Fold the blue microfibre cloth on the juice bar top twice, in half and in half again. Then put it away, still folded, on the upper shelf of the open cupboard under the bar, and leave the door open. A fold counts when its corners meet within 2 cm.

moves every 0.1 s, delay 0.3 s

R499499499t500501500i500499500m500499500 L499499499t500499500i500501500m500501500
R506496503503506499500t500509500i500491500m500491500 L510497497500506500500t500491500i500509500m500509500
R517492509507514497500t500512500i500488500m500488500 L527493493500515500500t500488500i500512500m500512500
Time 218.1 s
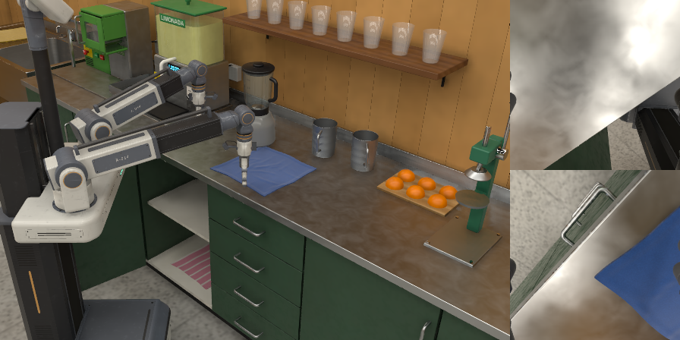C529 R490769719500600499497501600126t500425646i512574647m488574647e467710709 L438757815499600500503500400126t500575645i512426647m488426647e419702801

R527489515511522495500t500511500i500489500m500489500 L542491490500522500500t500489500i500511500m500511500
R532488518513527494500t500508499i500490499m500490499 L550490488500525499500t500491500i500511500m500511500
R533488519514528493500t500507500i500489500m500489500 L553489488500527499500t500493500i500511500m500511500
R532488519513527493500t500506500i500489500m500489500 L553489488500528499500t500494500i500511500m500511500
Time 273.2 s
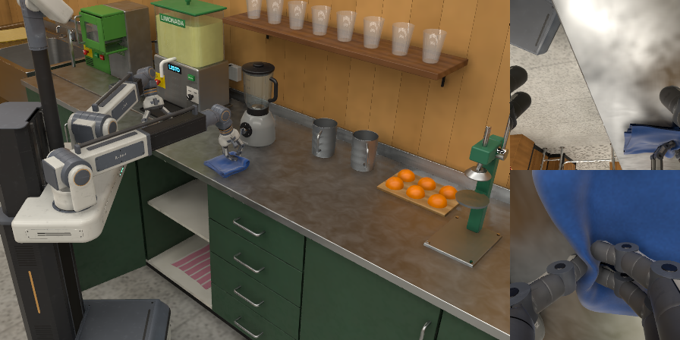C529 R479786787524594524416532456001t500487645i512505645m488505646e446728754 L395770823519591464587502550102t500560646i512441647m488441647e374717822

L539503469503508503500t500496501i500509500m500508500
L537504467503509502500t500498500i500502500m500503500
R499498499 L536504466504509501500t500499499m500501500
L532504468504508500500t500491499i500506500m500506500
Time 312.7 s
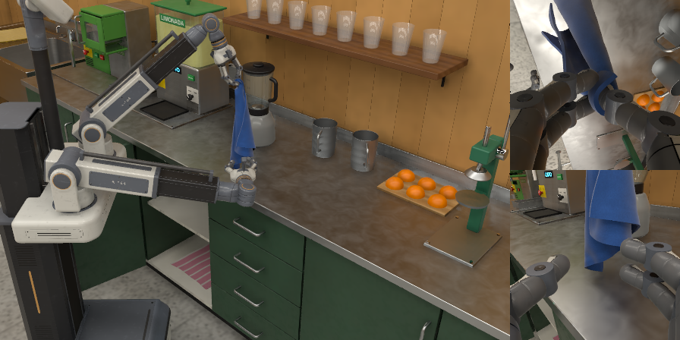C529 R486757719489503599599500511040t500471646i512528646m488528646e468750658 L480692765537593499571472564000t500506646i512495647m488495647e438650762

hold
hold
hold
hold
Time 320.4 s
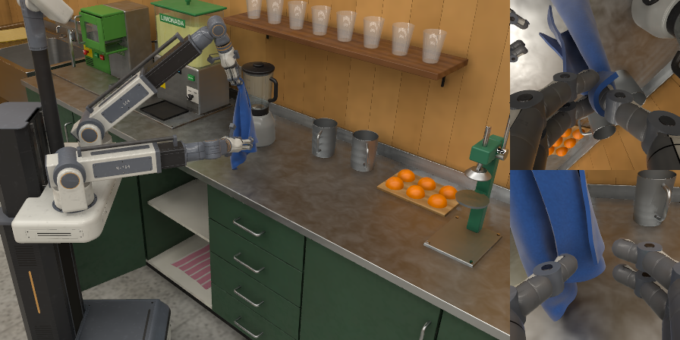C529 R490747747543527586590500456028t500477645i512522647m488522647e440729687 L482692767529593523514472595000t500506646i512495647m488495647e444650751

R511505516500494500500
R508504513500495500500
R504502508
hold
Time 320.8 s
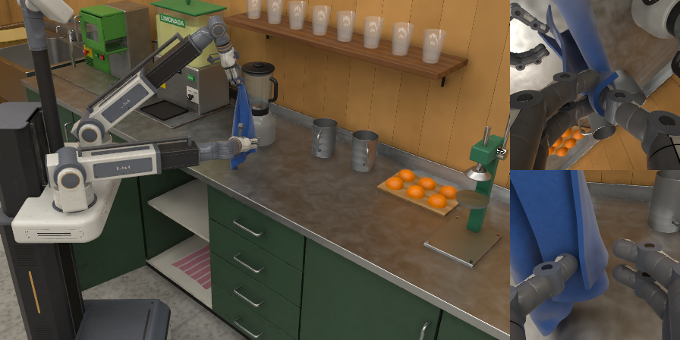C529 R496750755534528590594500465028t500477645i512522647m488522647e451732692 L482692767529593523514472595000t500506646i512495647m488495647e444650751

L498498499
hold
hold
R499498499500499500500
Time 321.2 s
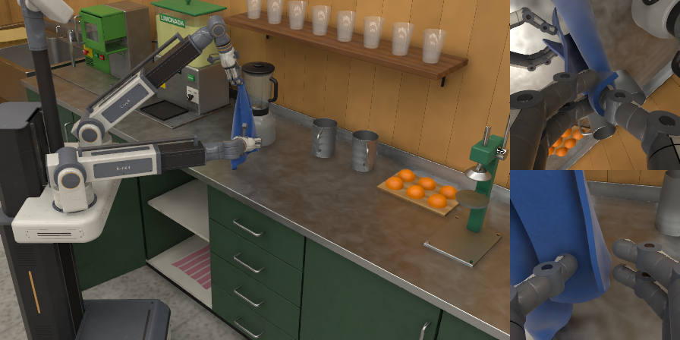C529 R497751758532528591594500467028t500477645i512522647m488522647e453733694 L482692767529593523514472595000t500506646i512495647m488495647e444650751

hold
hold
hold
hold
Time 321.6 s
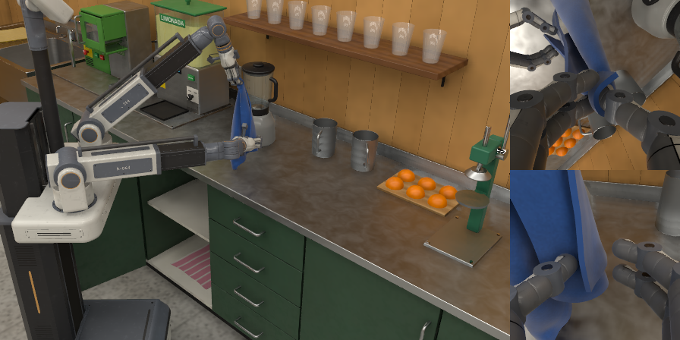C529 R497751757531528591595500468028t500477645i512522647m488522647e454732693 L482692767529593523514472595000t500506646i512495647m488495647e444650751

hold
hold
hold
hold
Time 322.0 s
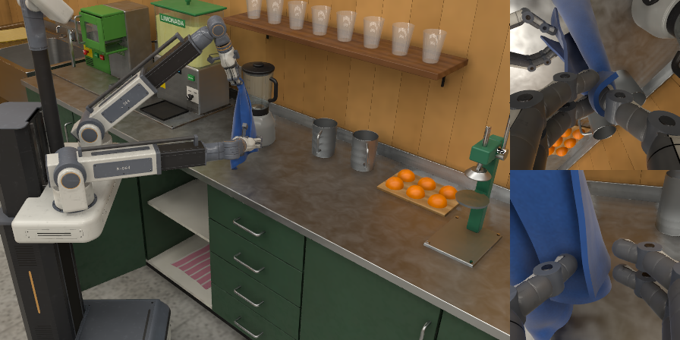C529 R497751757531528591595500468028t500477645i512522647m488522647e454732693 L482692767529593523514472595000t500506646i512495647m488495647e444650751

hold
hold
hold
hold
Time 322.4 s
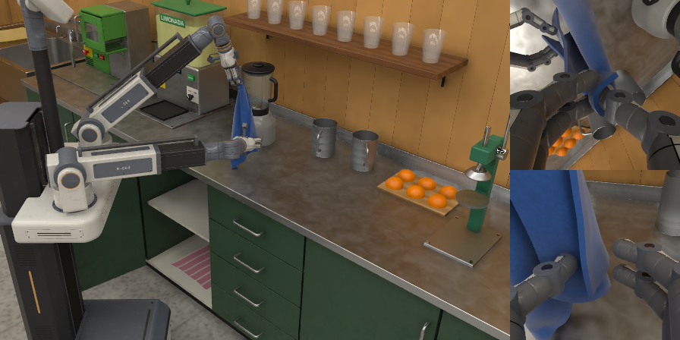C529 R497751757531528591595500468028t500477645i512522647m488522647e454732693 L482692767529593523514472595000t500506646i512495647m488495647e444650751

hold
hold
hold
hold
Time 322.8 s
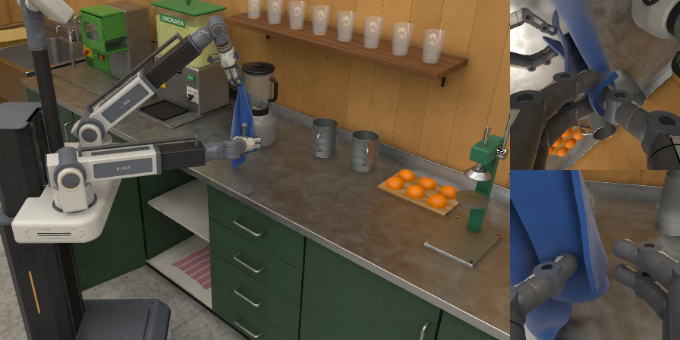C529 R497751757531528591595500468028t500477645i512522647m488522647e454732693 L482692767529593523514472595000t500506646i512495647m488495647e444650751

R500498502t500505500i500495500m500495500
R500498504
Ri500494500m500495500
Rt500505500i500494500m500495500
Rt500504500i500494500m500495500
Rt500504500i500494500m500495500
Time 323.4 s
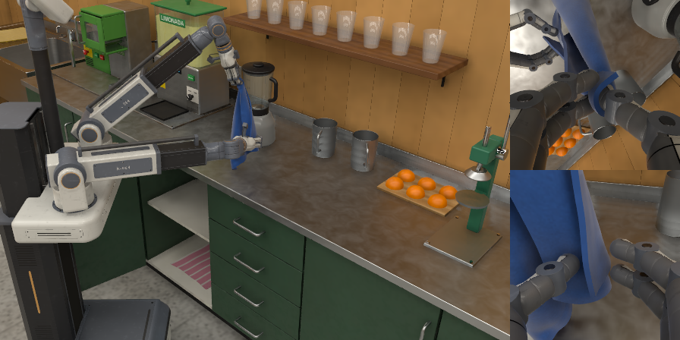C529 R497751758531528591595500468022t500480645i512519647m488519647e454732694 L482692767529593523514472595000t500506646i512495647m488495647e444650751

Rt500505500i500494500m500494500
Ri500494500m500494500
Rt500505500i500494500m500494500
Rt500505500i500494499m500494499
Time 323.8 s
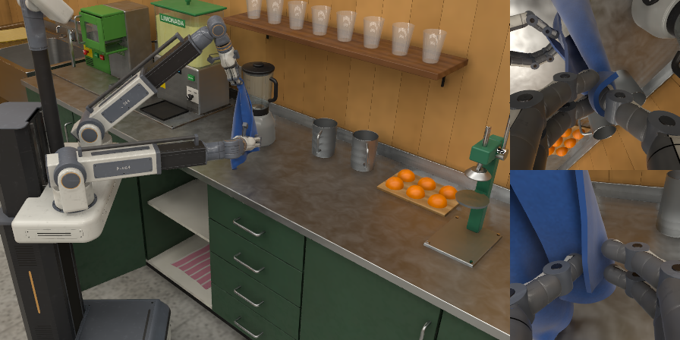C529 R497751758531528591595500468010t500485645i512512647m488513647e454732694 L482692767529593523514472595000t500506646i512495647m488495647e444650751

Rt500505500i500494499m500494499
Rt500505500i500494500m500494500
Rt500506500
Rt500502499i500496499m500496499
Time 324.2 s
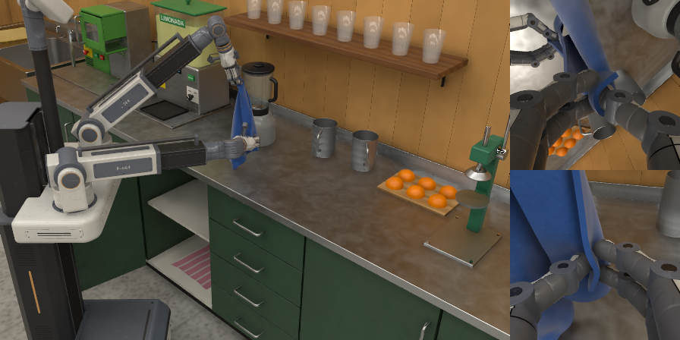C529 R497751758531528591595500468000t500490646i512506647m488507647e454732694 L482692767529593523514472595000t500506646i512495647m488495647e444650751

Rt500512495i500490495m500491496
Rt500521489i500483491m500484492
Rt500527485i500478488m500480489
Ri500479489
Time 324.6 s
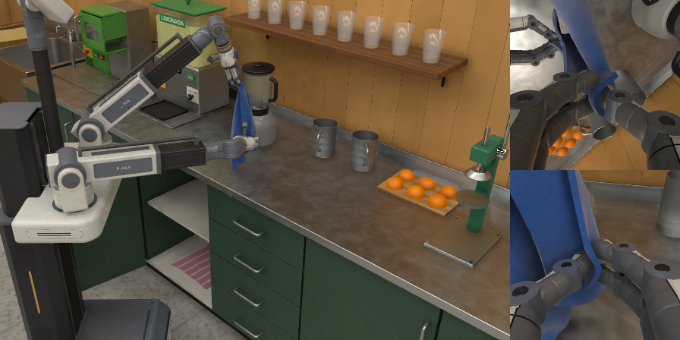C529 R497751758531528591595500468000t500490647i512505648m488505648e454732694 L482692767529593523514472595000t500506646i512495647m488495647e444650751

R500494497497499497500 L496500500501501500500
R501488492491498494500 L492502501502502501500
R502482488485497492500 L487505502503504503500
R502478486481497490500 L484507503504506504500
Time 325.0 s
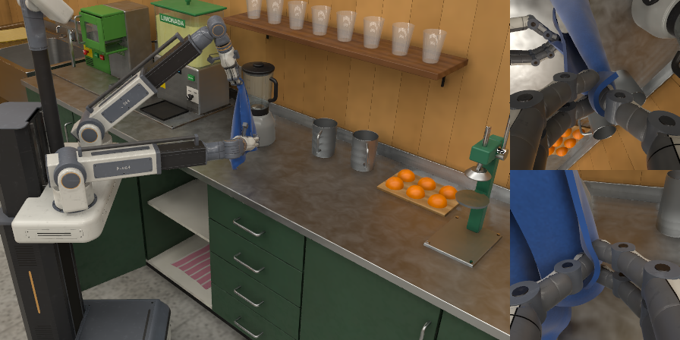C529 R497750758531529591595498468000t500492646i512504648m488504647e454731694 L481692767529593523514472595000t500506646i512495647m488495647e444650751

R503477485479496489500 L482508504505506504500
R503477484479496489500 L481508504506506505500
R503477484480496489500m500481490 L481508503506507505500
R503477485480496489500 L481509503505507505500
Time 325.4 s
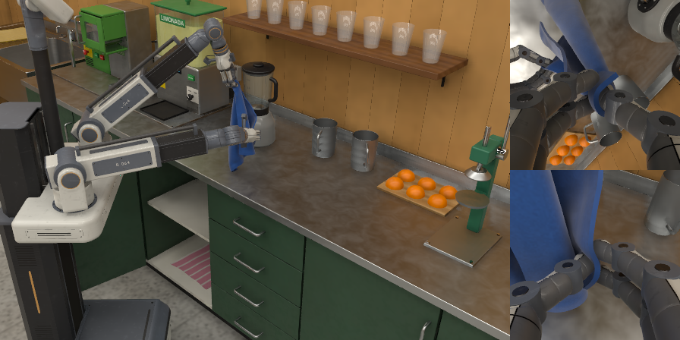C529 R499744753532544584595481474000t500492646i512504648m488504647e455721693 L476695768527593526522468592000t500506646i512495647m488495647e441652751

R502477486479496490500 L481509503505507505500
R501477486479496490500 L481508504505507505500
R500478486480495490500 L481508504505507505500
R498478486480494491500 L481508504506506505500
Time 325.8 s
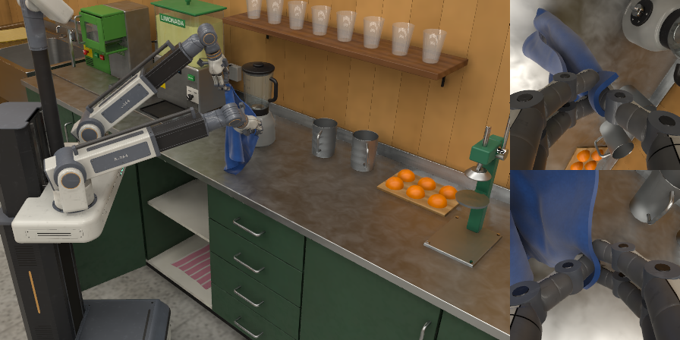C529 R501734745536564568590458491000t500492646i512504648m488504647e455700695 L468700770523592531534463586000t500506646i512495647m488495647e434658750

R497479487481491494500 L481509503506506505500
R496480488481488499500 L481509503505507505500
R496480489482486502500 L482509503505507505500
R494480490482485503500 L483508503505506504500
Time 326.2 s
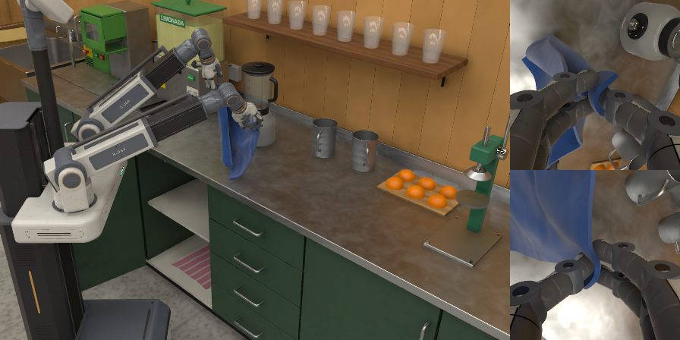C529 R501726740540575553585448510000t500492646i512504648m488504647e454690698 L461703772520591536544459580000t500506646i512495647m488495647e430661749

R492481490482485503500 L484507503505506504500
R492481490482485503500 L486506503504505504500
R492482491483486502500 L488505502503504503500
R492483492484487502500 L490504501503504502500
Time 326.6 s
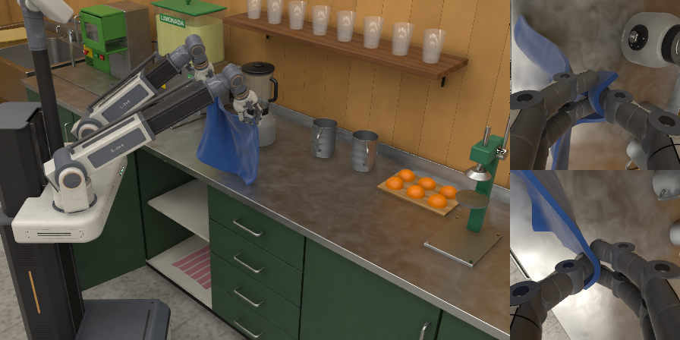C529 R499719735528588538580457541000t500493646i512504648m488504647e459676702 L454707774518590540554457572000t500506646i512495647m488495647e424667748

R493487493487490502500 L491502501503503502500
R496490495491493502500 L493501501502502502500
R497494497495496501500 L496501500
hold
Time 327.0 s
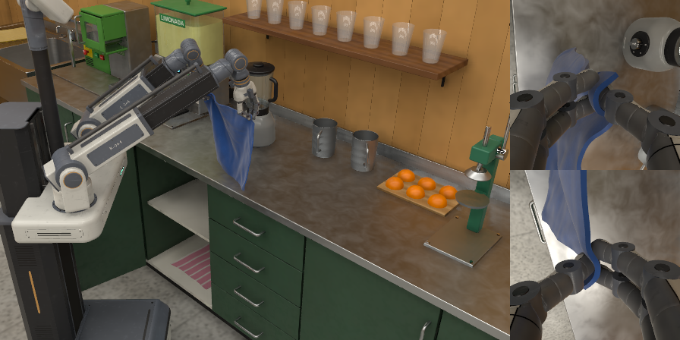C529 R495712731520596520571472564000t500493646i512504648m488504647e462665708 L449710775517589543560456566000t500506646i512495647m488495647e419670747

hold
hold
hold
hold
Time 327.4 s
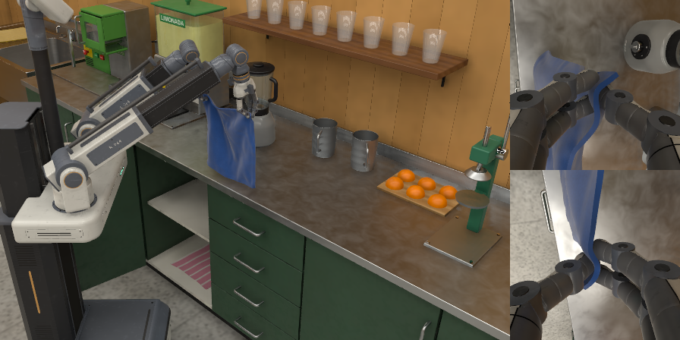C529 R495710730517597515568477570000t500493646i512504648m488504647e463662710 L448711775516588544562456565000t500506646i512495647m488495647e418671747

hold
hold
hold
R499498500
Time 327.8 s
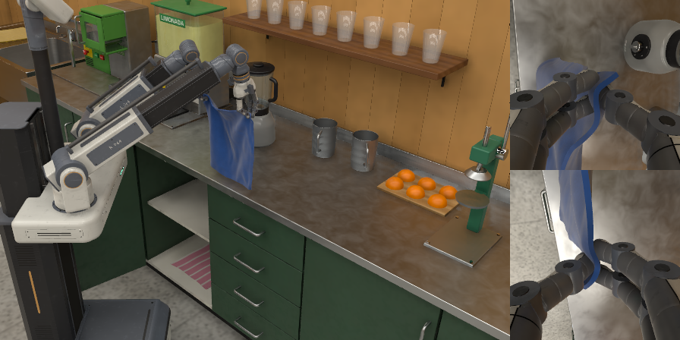C529 R495710730517597515568477570000t500493646i512504648m488504647e463662710 L448711775516588544562456565000t500506646i512495647m488495647e418671747

hold
hold
hold
hold
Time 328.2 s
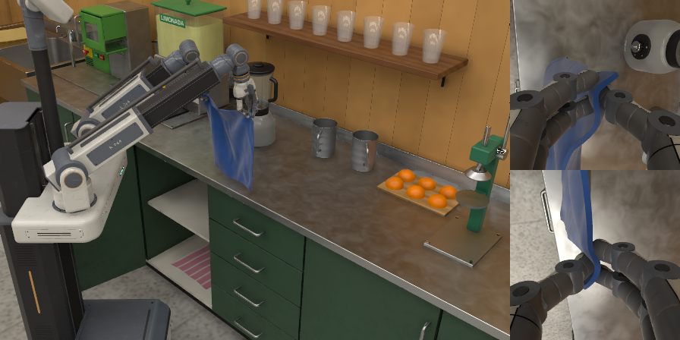C529 R495710730517597515568477569000t500493646i512504648m488504647e463662711 L448711775516588544562456565000t500506646i512495647m488495647e418671747

R496501494497499502500 L491501496500501498500
R493504488494499505500 L485504492500502498500
R493508488493500505500 L485509493499502499500
R496512492494500505500 L492514497498501502500
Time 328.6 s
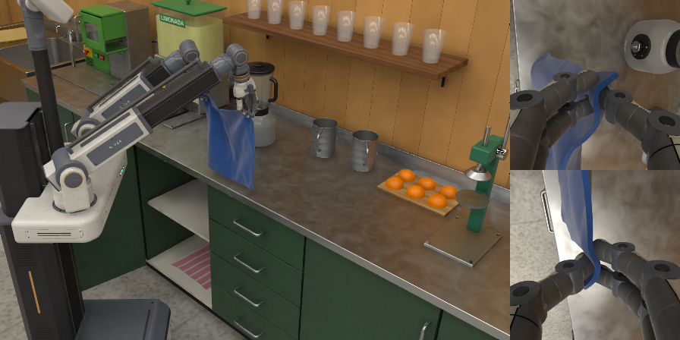C529 R494711729516598514568479570000t500493646i512504648m488504647e463662711 L447711775517588544562456565000t500506646i512495647m488495647e417672746

R501517500 L501518504497500505500
R508520507501500501500 L508520510496499507500
R514523514504500497500 L516524516495499509500
R518525519505500494500 L521526521495499510500
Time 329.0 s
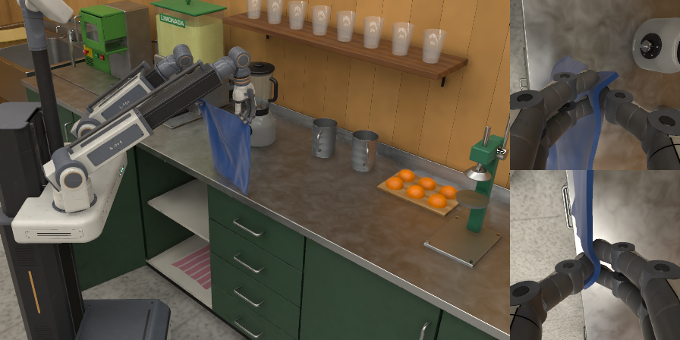C529 R493716726510599506569489572000t500493646i512504648m488504647e466665712 L444717773515590542564459565000t500506646i512495647m488495647e414676747

R521528523506500493500 L524527524495499511500
R522529524507500492500 L524528525495499511500
R523529524508500492500 L524528525495499511500
R522528524508500492500 L523528525496499510500
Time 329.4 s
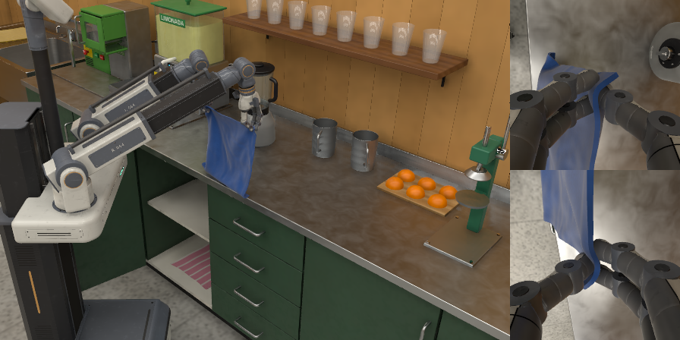C529 R501728734516598513568480571000t500493646i512504648m488504647e469676715 L452728782501594535567474569000t500506646i512495647m488495646e429682757

R521527523507501491500t500524486 L522527523496500507500
R520527522507501490500 L521526522496500505500
R519527521507501490500 L520525522497500504500
R519527520507501490500 L520525521498500503500
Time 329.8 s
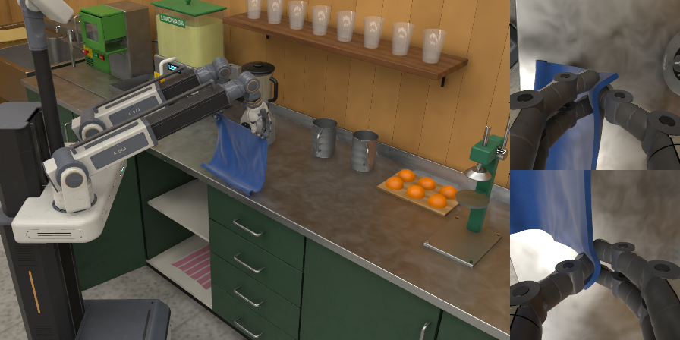C529 R511740744527594523565465567000t500493646i512504648m488504647e472689719 L462741792487595528569489571000t500506646i512495647m488495646e447691769

R518526520507502490500 L520525521498500503500
R517524520506502490500 L519524520497500503500
R514520516505501492500 L515519516498500502500
R510514511504500494500 L510513511499500501500
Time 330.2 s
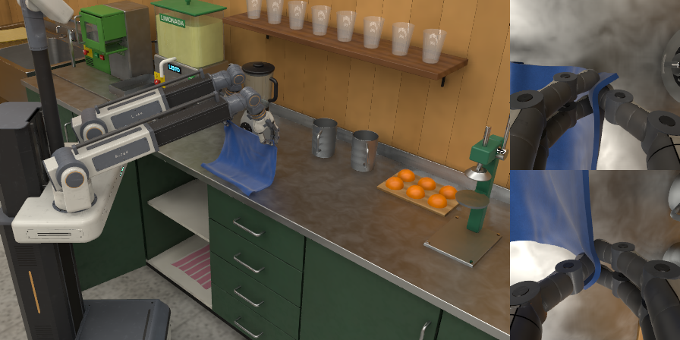C529 R519751753538587530561452563000t500493646i512504648m488504647e473700722 L470751800481595525570495572000t500506646i512495647m488495646e457697777

R505506505 L505506505
R500501501501500498500
hold
hold
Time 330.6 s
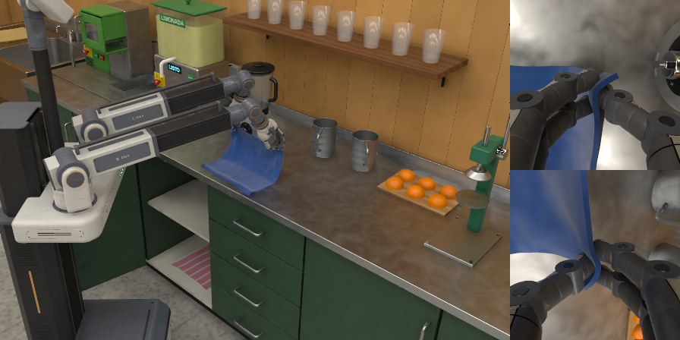C529 R525759759547581535556442559000t500493646i512504648m488504647e474711725 L476759807478595522570500572000t500506646i512495647m488495646e466704785

hold
hold
hold
R500497499
hold
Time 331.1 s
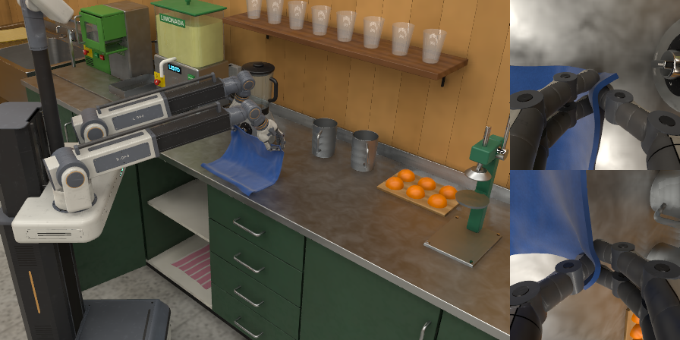C529 R525760759548581535556441559000t500493646i512504648m488504647e473712725 L476759807478595522570499572000t500506646i512495647m488495646e466705786

R499498498
hold
hold
hold
R499498500
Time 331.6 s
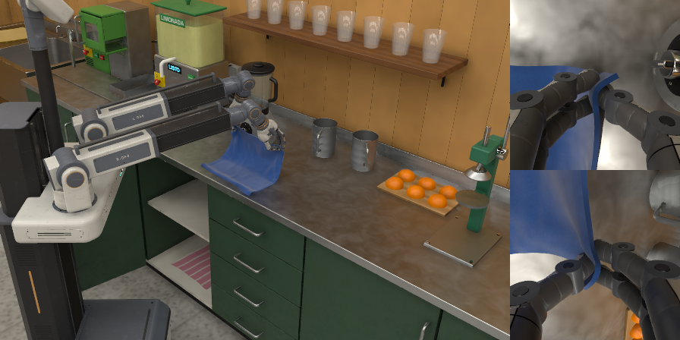C529 R525759759548581535556441559000t500493646i512504648m488504647e473712725 L476759807478595522570499572000t500506646i512495647m488495646e466705786

hold
R495492495499500502500 L494492495500500499500
R487480487497500504500 L486480487502500497500
R480469481495500507500 L479470479503500495500
R477464477494499508500 L475464475504500494500
R477463476493499509500 L474462475504500494500
R476462475492499510500 L475462474504500494500
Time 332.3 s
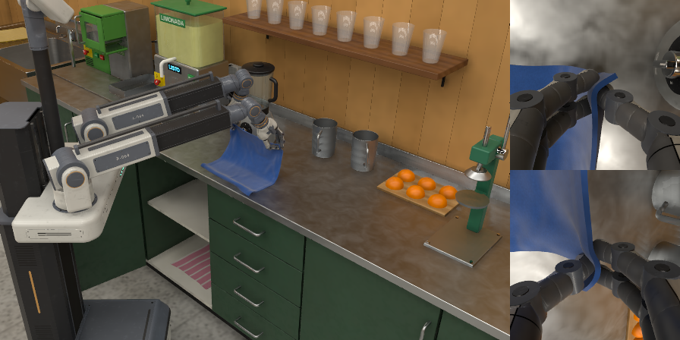C529 R522754756545583533558445560000t500493646i512504648m488504647e472704723 L473754804481595524570496572000t500506646i512495647m488495646e459699780

R476462475492499510500 L475463474504500494500
R476463475493500509500 L474464475504500494500
R477465476494500508500 L475465476504500493500
R478467478495499508500 L477468476505501492500
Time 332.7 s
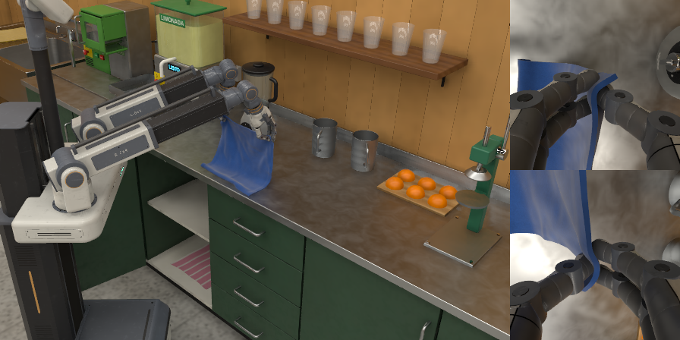C529 R512739746533591524564460566000t500493646i512504648m488504647e470687719 L463739793490595529569485571000t500506646i512496647m488495647e444688768

R479469479496499507500 L478470477506501491500
R479470479497499507500 L478470478507501490500
R480471479497499506500 L478471478507501490500
R481472480496500506500 L479473479506501491500
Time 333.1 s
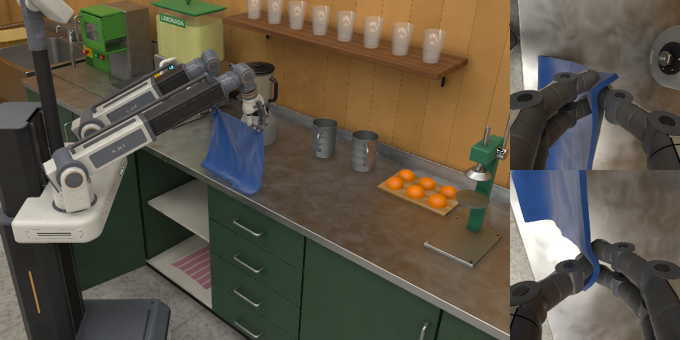C529 R502725736522596517567473569000t500493646i512504648m488504647e467673714 L453725783502593536567472569000t500506646i512495647m488495647e429679756

R483477482496500505500 L481478482505501492500
R485483486496500504500 L485483485503501493500
R488488488496500503500 L487488488501501495500
R489491490496500503500 L489492489500502496500
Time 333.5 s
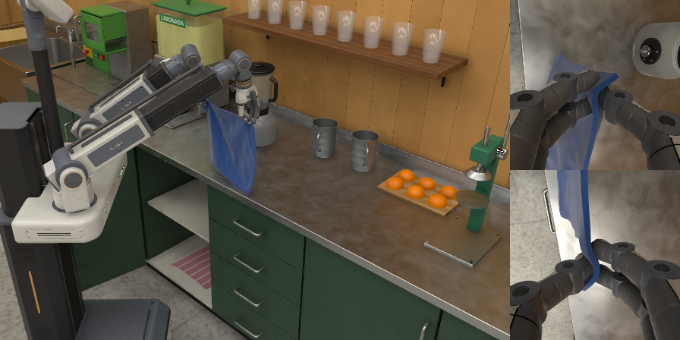C529 R495715728514598513568481570000t500493646i512504648m488504647e465665710 L446715776514589544563458565000t500506646i512495647m488495647e417675747

R492494492497500502500 L491495492499502497500
hold
R498498499 L498498499500500499500
L500499500
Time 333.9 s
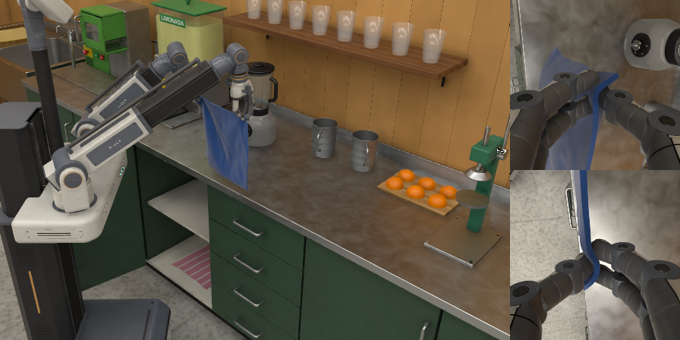C529 R490710723509599508569488571000t500493646i512504648m488504647e463660708 L440709770522586546561451563000t500506646i512495647m488495647e408673742

hold
hold
hold
R499500500
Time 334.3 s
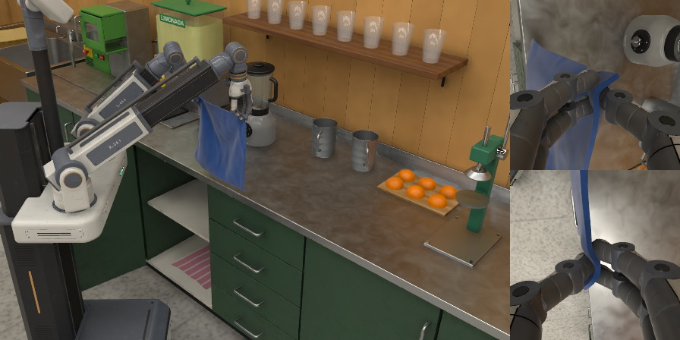C529 R489709722509599506569489571000t500493646i512504648m488504647e462659708 L439709769524586545560450562000t500506646i512495647m488495647e406673742

hold
R499499500
hold
hold
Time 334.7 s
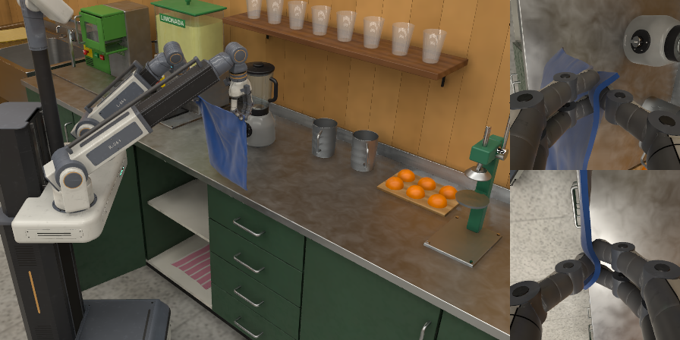C529 R489709722509599506569489571000t500493646i512504648m488504647e462660708 L440709769524586545560450562000t500506646i512495647m488495647e406673742

hold
hold
hold
hold
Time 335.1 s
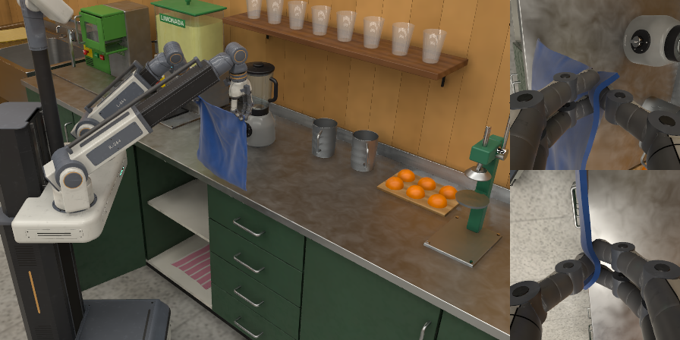C529 R489709722509599506569489571000t500493646i512504648m488504647e462660708 L440709769524586545560450562000t500506646i512495647m488495647e406673742

hold
hold
hold
hold
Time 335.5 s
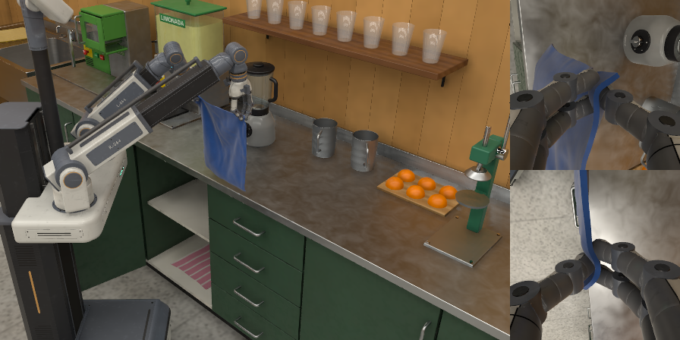C529 R489709722509599506569489571000t500493646i512504648m488504647e462660708 L440709769524586545560450562000t500506646i512495647m488495647e406673742

hold
hold
hold
hold
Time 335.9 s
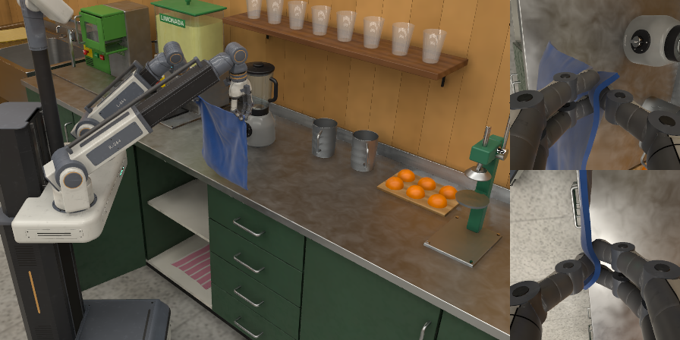C529 R489709722509599506569489571000t500493646i512504648m488504647e462660708 L440709769524586545560450562000t500506646i512495647m488495647e406673742

hold
hold
hold
hold
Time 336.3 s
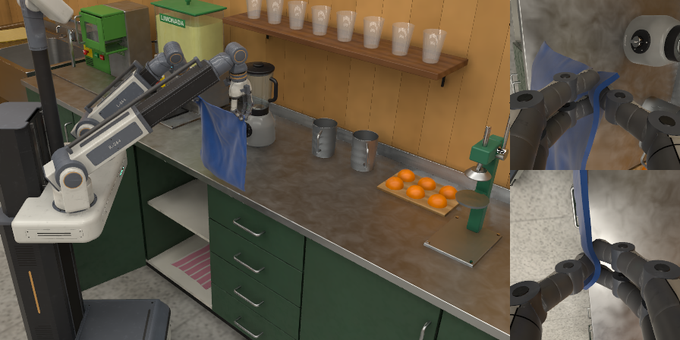C529 R489709722509599506569489571000t500493646i512504648m488504647e462660708 L440709769524586545560450562000t500506646i512495647m488495647e406673742

hold
hold
hold
hold
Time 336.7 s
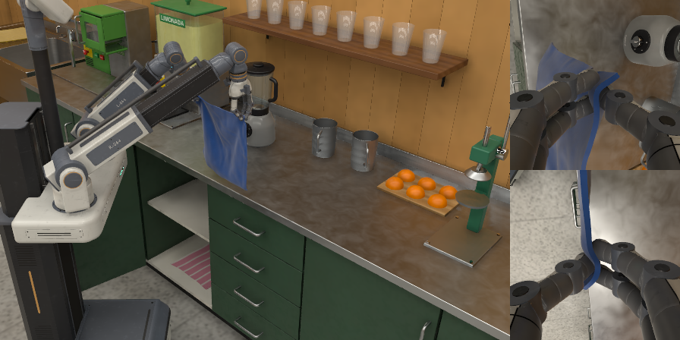C529 R489709722509599506569489571000t500493646i512504648m488504647e462660708 L440709769524586545560450562000t500506646i512495647m488495647e406673742

hold
hold
hold
hold
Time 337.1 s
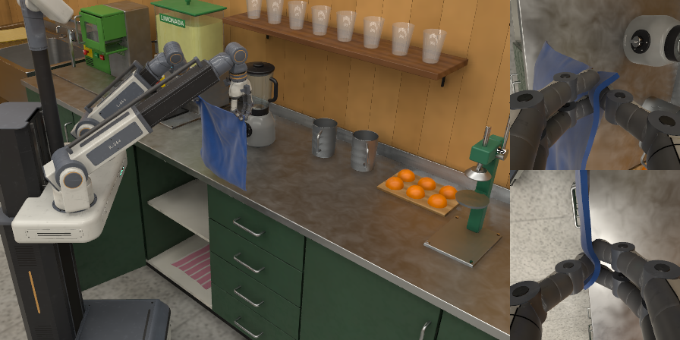C529 R489709722509599506569489571000t500493646i512504648m488504647e462660708 L440709769524586545560450562000t500506646i512495647m488495647e406673742

hold
hold
hold
hold
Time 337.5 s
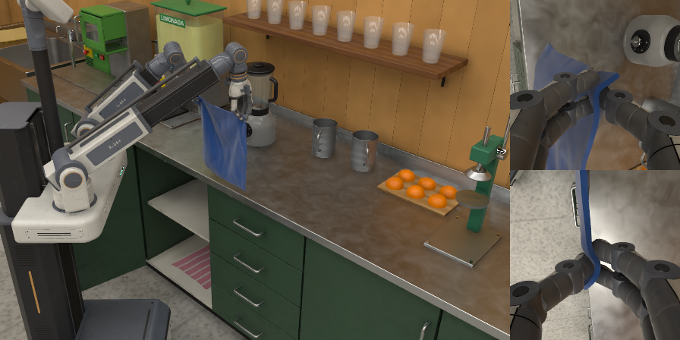C529 R489709722509599506569489571000t500493646i512504648m488504647e462660708 L440709769524586545560450562000t500506646i512495647m488495647e406673742

hold
hold
hold
L499499499498496498500
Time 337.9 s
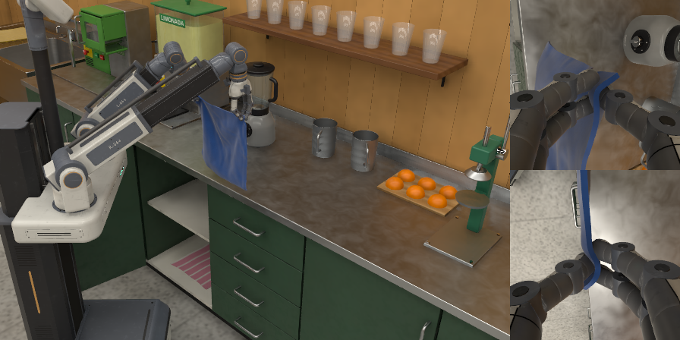C529 R489709722509599506569489571000t500493646i512504648m488504647e462660708 L440709769524586545560450562000t500506646i512495647m488495647e406673742

L499499499495492496500
L498499500493489494500
L498499500492488493500
L498499500491487492500
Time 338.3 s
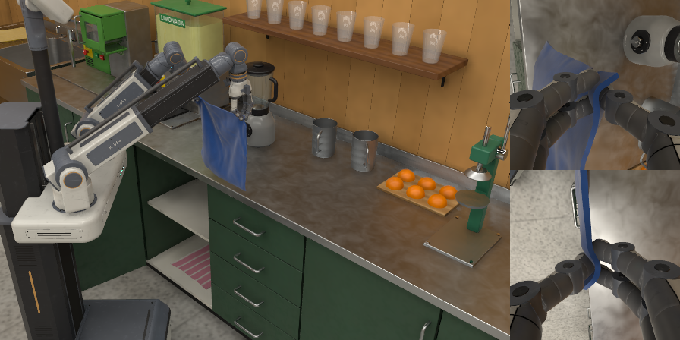C529 R489709722509599506569489571000t500493646i512504648m488504647e462660708 L440709769524586544557451566000t500506646i512495647m488495647e406672742

L499499500491487493500
L499499500491487493500
L498499500491487493500
L498499499491487493500
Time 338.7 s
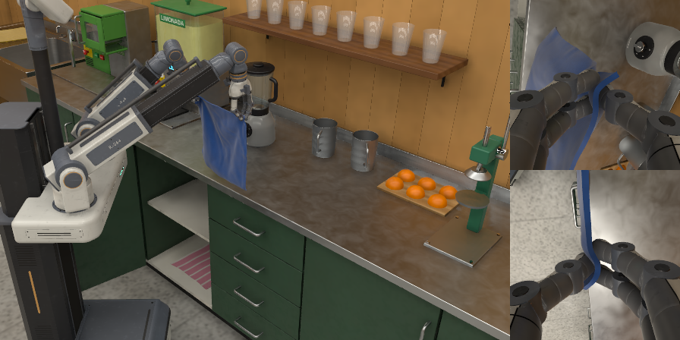C529 R489709722509599506569489571000t500493646i512504648m488504647e462660708 L439709769526589538539454580000t500506646i512496647m488495647e405671745

L498499499491487493500
L499499500492489494500
L499499500494491495500
L499499500496493497500
